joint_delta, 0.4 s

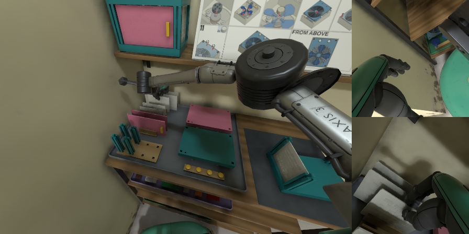R joints 108 0 -118 65 -124 69 -80, 677 17 914, 24 -9 -97, 91 -33 26, 0, tips 15 39 124, 23 53 126, 6 54 125, -10 41 58, -21 40 52. L joints -49 8 -1 87 10 10 -9, 68 249 468, 4 6 -100, -99 10 -3, 96, tips 15 12 123, 21 -106 124, 4 -106 125, -13 -107 122, -28 -104 102. Torso joints 226. Base. Head -6 36. Camera 150 -9 1279, 71 -9 -70, -10 -99 2

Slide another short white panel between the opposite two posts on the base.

R522509511520512514491501t501514495i498493497m500494497r500501498l500502498 Lt500500500i500500500m500500500r500500500 B500500500
